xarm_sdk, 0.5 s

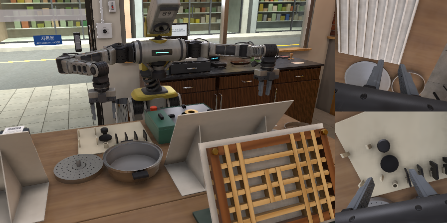R 416 -363 114, 0 0 -100, 8 100 0, 72. L 474 416 154, 1 0 -100, 1 100 0, 30. Base. Camera 1559 -443 564, -89 29 -36, 31 95 -1
right.set_servo_cartesian([416.2, -362.7, 113.8, 179.9, -0.2, 175.1])
right.set_gripper_position(559)
left.set_servo_cartesian([474.3, 415.5, 154.3, -179.8, 0.4, 179.3])
left.set_gripper_position(234)
base.move(0.0, 0.0, 0.0)

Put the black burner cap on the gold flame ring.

right.set_servo_cartesian([418.0, -368.3, 56.5, 180.0, -0.1, 174.9])
left.set_servo_cartesian([474.4, 415.6, 154.2, -179.8, 0.3, 179.3])
